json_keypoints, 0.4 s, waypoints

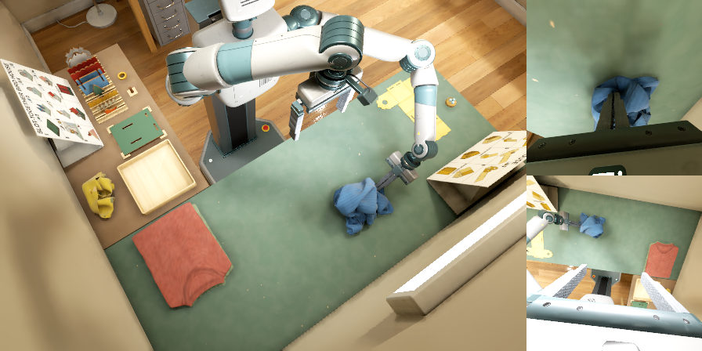R 518 -71 712, 0 0 -100, 0 -100 0, 128. L 666 261 46, -1 -50 -86, 100 -1 0, 3. Base. Camera 794 -418 1452, -29 20 -94, 55 83 1
{"right": {"points": [518.0, -71.0, 831.8, 517.7, 2.8, 711.7, 517.7, -145.2, 711.9]}, "left": {"points": [666.9, 322.0, 149.3, 677.5, 261.4, 45.7, 654.6, 261.5, 45.7]}, "base": [0.0, 0.0, 0.000]}

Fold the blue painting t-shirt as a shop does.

{"right": {"points": [520.9, -88.7, 822.3, 521.0, -3.7, 709.8, 505.5, -150.2, 696.4]}, "left": {"points": [663.3, 325.8, 186.3, 675.7, 266.2, 82.1, 650.3, 266.4, 82.1]}, "base": [0.0, 0.0, 0.001]}
